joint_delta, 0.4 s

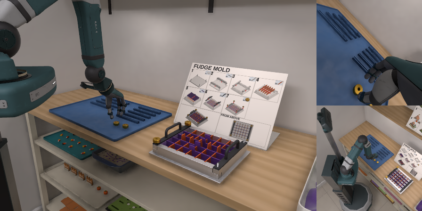R joints -52 47 131 -35 0, 319 356 909, 0 0 -100, 62 78 0, 34, tips 16 22 124, 23 72 126, 6 71 125. Torso joints 780. Base. Camera 437 -696 1309, 6 94 -33, 100 -7 0

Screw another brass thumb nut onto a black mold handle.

R500538481485495499t500499501i500500500m500501500 B500500500
